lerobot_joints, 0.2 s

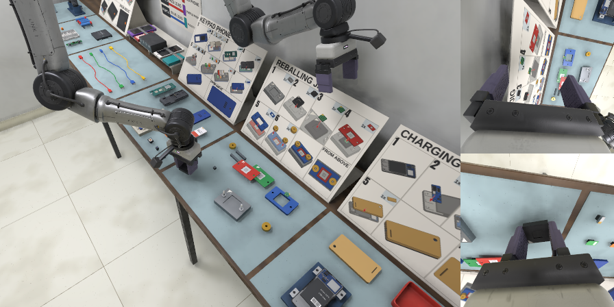R joints 17 15 -52 80 23 -79 118, 391 -91 43, 0 0 -100, -95 -31 0, 39. L joints 31 6 -1 90 6 -99 0, 617 273 329, 38 0 -93, 0 -100 0, 94. Torso joints 597. Base. Camera 956 -361 747, -54 43 -73, 62 78 0
{"right_j1.pos": 16.6, "right_j2.pos": 15.2, "right_j3.pos": -52.4, "right_j4.pos": 79.6, "right_j5.pos": 22.8, "right_j6.pos": -79.0, "right_j7.pos": 118.0, "right_grip.pos": 42, "left_j1.pos": 30.6, "left_j2.pos": 6.0, "left_j3.pos": -0.5, "left_j4.pos": 90.4, "left_j5.pos": 5.9, "left_j6.pos": -98.8, "left_j7.pos": 0.4, "left_grip.pos": 100, "t1.pos": 597.5, "forward.pos": 0.0, "left.pos": 0.0, "turn_left.pos": 0.0}

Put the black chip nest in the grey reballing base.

{"right_j1.pos": 18.0, "right_j2.pos": 16.3, "right_j3.pos": -54.8, "right_j4.pos": 81.1, "right_j5.pos": 24.5, "right_j6.pos": -79.6, "right_j7.pos": 110.6, "right_grip.pos": 37, "left_j1.pos": 30.6, "left_j2.pos": 6.0, "left_j3.pos": -0.5, "left_j4.pos": 90.4, "left_j5.pos": 5.9, "left_j6.pos": -98.8, "left_j7.pos": 0.4, "left_grip.pos": 100, "t1.pos": 597.5, "forward.pos": 0.3, "left.pos": 0.0, "turn_left.pos": 0.0}
